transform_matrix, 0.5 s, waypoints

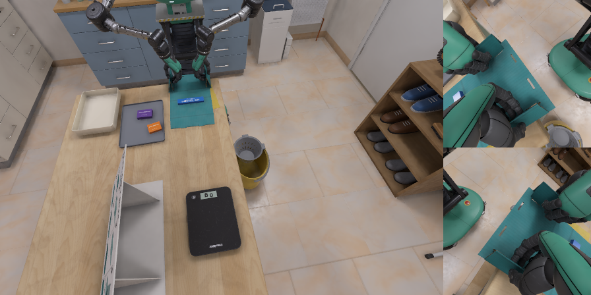R 432 -86 924, 1 -42 -91, 0 91 -42, 10, tips 16 38 122, 21 62 124, 4 63 124, -13 61 121, -28 62 109. L 432 103 923, 0 42 -91, 0 91 42, 13, tips 15 -36 122, 21 -63 124, 4 -66 124, -12 -64 121, -28 -66 110. Base. Camera 1391 65 1657, -55 6 -83, 14 99 -2
right matrix: -1.000 0.001 0.006 0.432 -0.002 0.906 -0.422 -0.086 -0.005 -0.422 -0.906 0.924; gripper: 0.010; thumb: 0.016 0.038 0.122; index: 0.021 0.062 0.124; middle: 0.004 0.063 0.124; ring: -0.013 0.061 0.121; little: -0.028 0.062 0.109
left matrix: -1.000 0.004 0.001 0.432 0.004 0.908 0.419 0.103 0.001 0.419 -0.908 0.923; gripper: 0.013; thumb: 0.015 -0.036 0.122; index: 0.021 -0.063 0.124; middle: 0.004 -0.066 0.124; ring: -0.012 -0.064 0.121; little: -0.028 -0.066 0.110
base: 0.000 0.000 0.000

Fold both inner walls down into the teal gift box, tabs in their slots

right matrix: -1.000 0.002 0.003 0.433 0.000 0.904 -0.428 -0.085 -0.003 -0.428 -0.904 0.920; gripper: 0.000; thumb: 0.018 0.057 0.114; index: 0.020 0.045 0.118; middle: 0.004 0.056 0.121; ring: -0.013 0.057 0.120; little: -0.028 0.061 0.109
left matrix: -1.000 0.005 0.004 0.432 0.006 0.913 0.407 0.098 -0.002 0.407 -0.913 0.921; gripper: 0.000; thumb: 0.016 -0.052 0.117; index: 0.020 -0.049 0.120; middle: 0.004 -0.060 0.123; ring: -0.012 -0.060 0.121; little: -0.028 -0.062 0.110
base: 0.000 -0.001 0.000
